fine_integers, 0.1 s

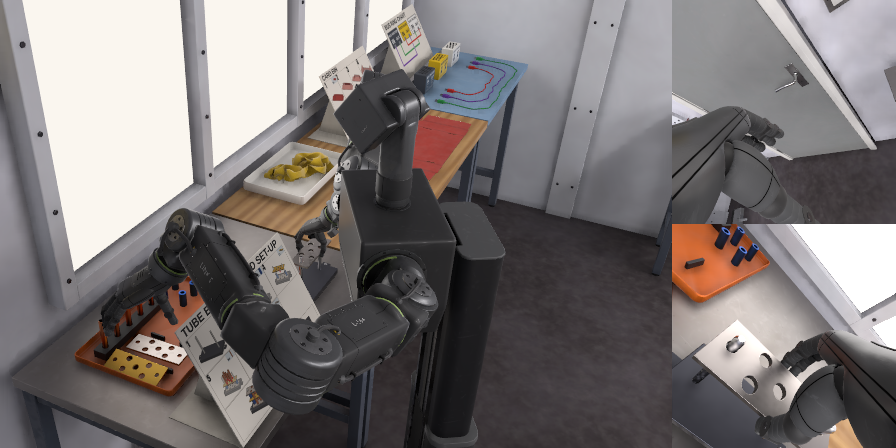R 141 -501 968, -4 -5 -100, 86 -51 -1, 49, tips 13 12 105, 20 73 106, 5 73 105, -8 36 47, -18 35 42. L 493 165 1298, 0 0 -100, -100 0 0, 81, tips 13 10 103, 18 -89 104, 3 -90 105, -11 -90 102, -24 -88 86. Base. Camera 319 1102 2071, -13 -84 -53, -99 12 4
14068,-50121,96781,27065,15454,-942,4872,1326,1174,10465,1963,7324,10594,547,7288,10527,-816,3637,4685,-1830,3510,4233,49301,16494,129750,22208,-22207,-32,8060,1268,1036,10330,1772,-8906,10424,335,-8956,10524,-1053,-9009,10211,-2366,-8789,8573,0,0,0

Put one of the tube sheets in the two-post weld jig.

14045,-50064,94903,27066,15447,-944,3423,1432,3274,10060,1951,6496,10548,522,6063,10319,-828,3613,4671,-1805,3511,4227,49306,16500,129745,22202,-22201,-6,8060,1268,1036,10330,1772,-8906,10424,335,-8956,10524,-1053,-9009,10211,-2366,-8789,8573,0,12,2
